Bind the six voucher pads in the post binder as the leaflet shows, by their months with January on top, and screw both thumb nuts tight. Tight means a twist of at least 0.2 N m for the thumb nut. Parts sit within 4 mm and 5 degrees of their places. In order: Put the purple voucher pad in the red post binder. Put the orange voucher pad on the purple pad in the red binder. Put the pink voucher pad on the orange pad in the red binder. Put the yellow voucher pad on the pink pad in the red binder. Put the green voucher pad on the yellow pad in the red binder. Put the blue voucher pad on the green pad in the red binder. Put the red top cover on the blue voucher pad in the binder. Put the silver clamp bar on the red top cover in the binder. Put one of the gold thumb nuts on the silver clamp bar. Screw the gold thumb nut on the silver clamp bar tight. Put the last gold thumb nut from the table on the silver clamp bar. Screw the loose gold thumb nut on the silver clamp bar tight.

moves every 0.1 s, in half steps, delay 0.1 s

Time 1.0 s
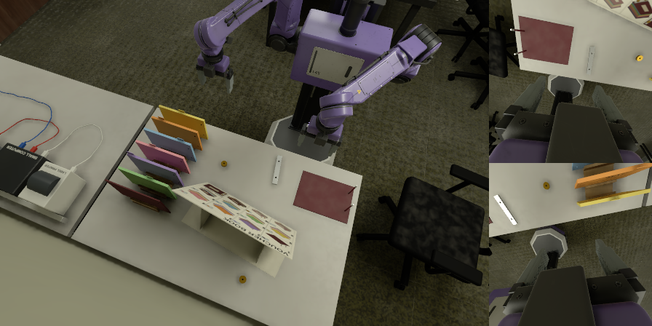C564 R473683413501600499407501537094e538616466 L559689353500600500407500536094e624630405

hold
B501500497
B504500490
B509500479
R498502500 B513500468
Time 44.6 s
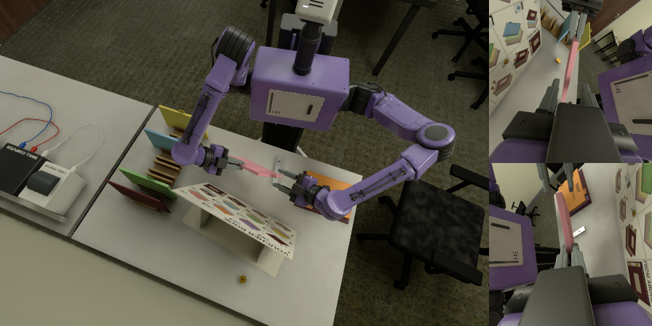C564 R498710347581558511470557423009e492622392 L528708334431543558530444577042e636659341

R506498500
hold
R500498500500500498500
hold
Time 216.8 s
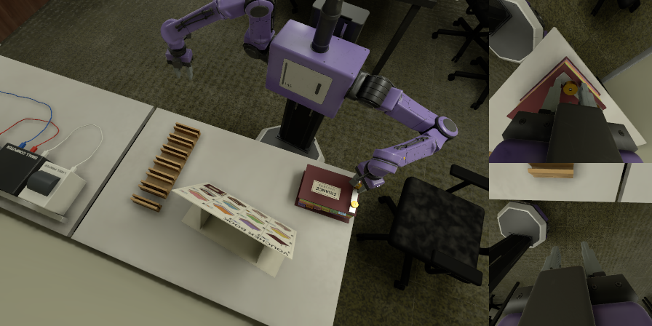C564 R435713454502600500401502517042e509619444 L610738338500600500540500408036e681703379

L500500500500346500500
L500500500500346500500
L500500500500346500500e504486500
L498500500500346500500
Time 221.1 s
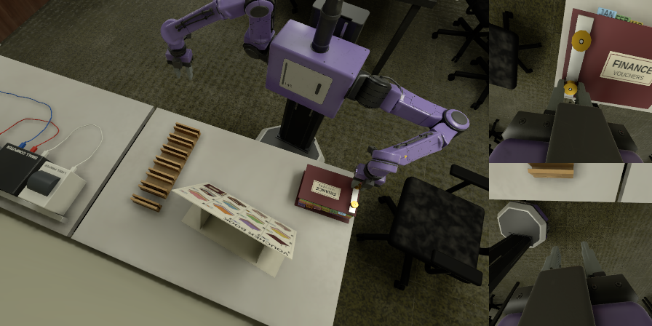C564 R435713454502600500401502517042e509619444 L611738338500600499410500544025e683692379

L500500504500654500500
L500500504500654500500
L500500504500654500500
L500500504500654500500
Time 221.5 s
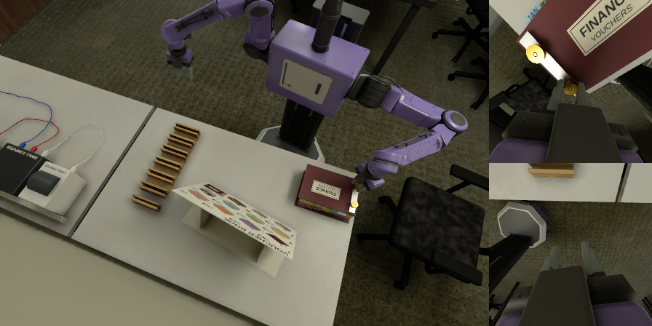C564 R435713454502600500401502517042e509619444 L611738337500600499477500597025e683694379

L500500504500654500500
L500500502500654500500
L500500502500654500500
L500500502500654500500
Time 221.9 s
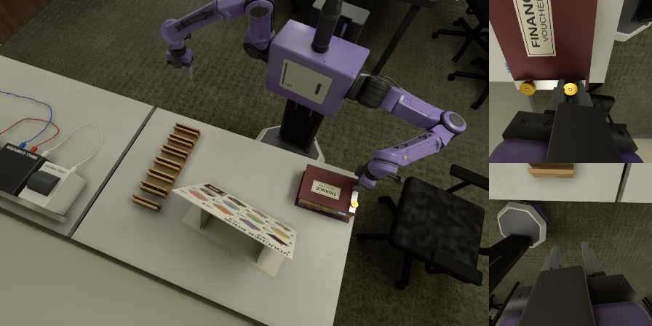C564 R435713454502600500401502517042e509619444 L611739337499600500561500579025e683696379

L500500502500654500500
L502500502500654500500
L502500502500654500500e498520502
L502500500500654500500
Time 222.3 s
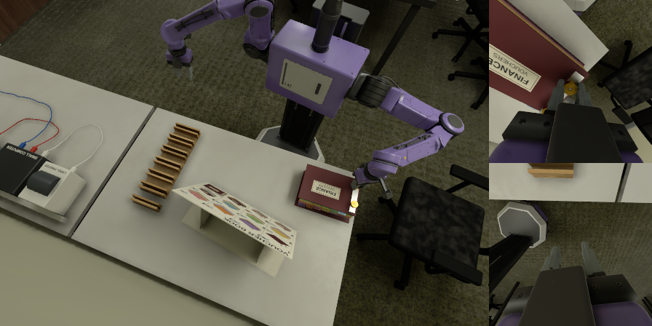C564 R435713454502600500401502517042e509619444 L610739337500600500600500503025e683697379

L502500500500654500500
L502500500500654500500e494524500
L502500500500654500500
L502500500500654500500
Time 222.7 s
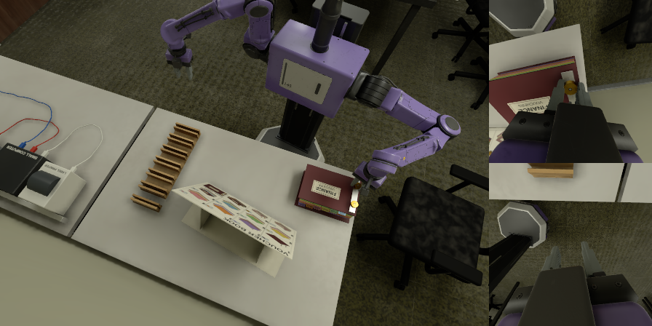C564 R435713454502600500401502517042e509619444 L610739338500600501566500425025e682700379

L502500500500632500500
L502500500500586500500
L500500500500460500500
hold
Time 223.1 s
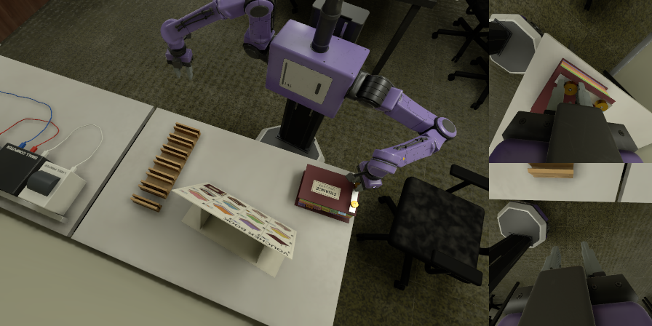C564 R435713454502600500401502517042e509619444 L611739338500600500506500400025e681704379

hold
hold
hold
L500500500500510500500
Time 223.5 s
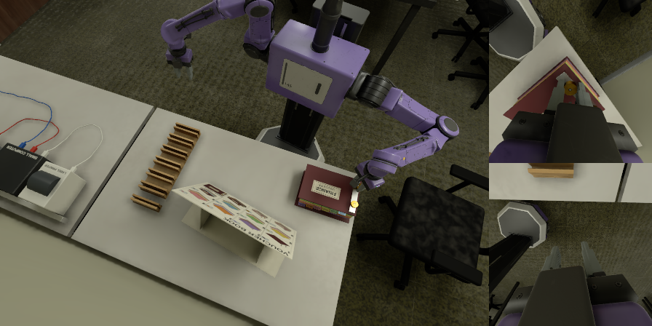C564 R435713454502600500401502517042e509619444 L610739338500600501535501406025e681702379

L500500500500520500500
L500500500500528500500
L500500500500528500500
L500500500500520500500
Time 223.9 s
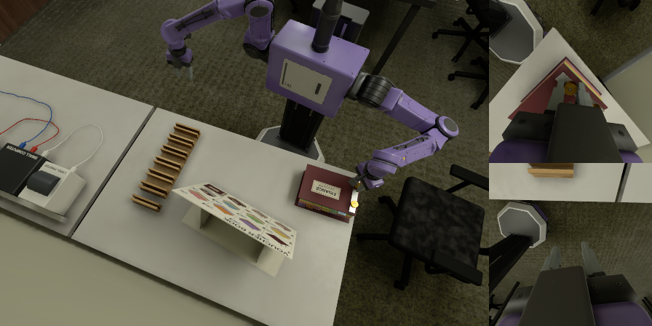C564 R435713454502600500401502517042e509619444 L610739338500600501526501404025e681702379

hold
L500500500500506500500
hold
hold
L500500500500504500515
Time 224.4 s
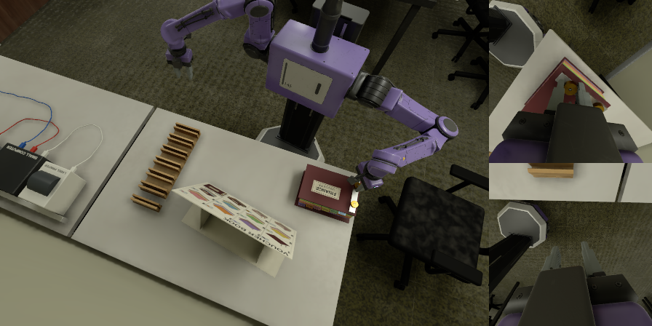C564 R435713454502600500401502517042e509619444 L610739338500600501521501402025e681702379

L500500500500502500511
hold
hold
hold
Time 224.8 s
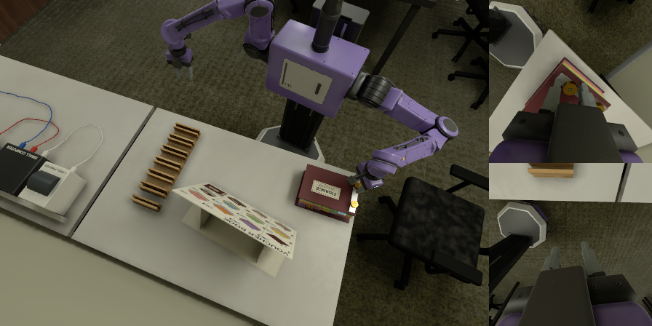C564 R435713454502600500401502517042e509619444 L610739338500600501520501402036e681702379

hold
L500488500
L500472500500502500514
L500444498
L498422494500500500531
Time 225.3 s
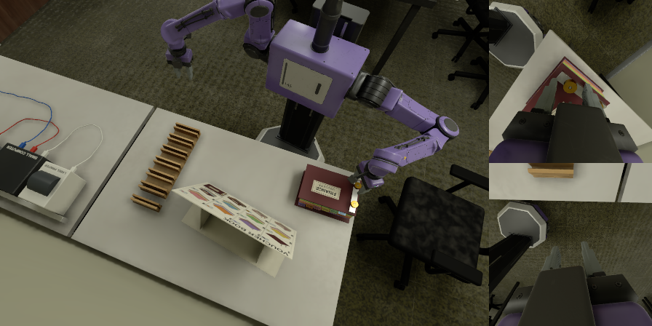C564 R435713454502600500401502517042e509619444 L610736338500600500519500402050e681702378

L495408486
L492408475500500500514
L488428471
L488454471
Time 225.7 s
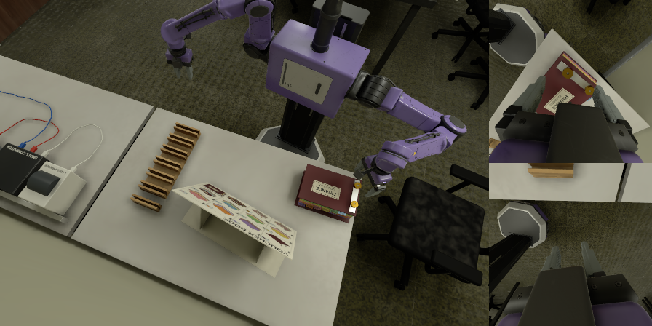C564 R435713454502600500401502517042e509619444 L610722335500600500519500402094e680694374

L491478479
hold
hold
hold
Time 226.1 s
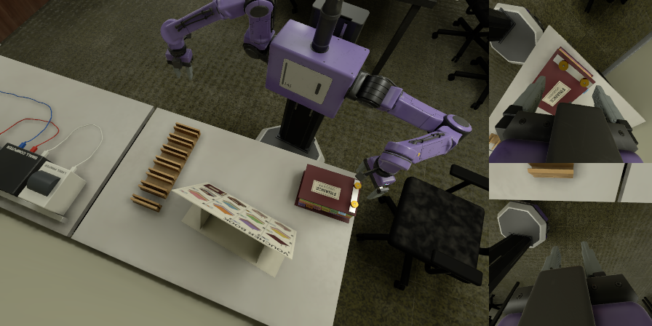C564 R435713454502600500401502517042e509619444 L608717332500600501519501402094e679688370

hold
hold
hold
hold
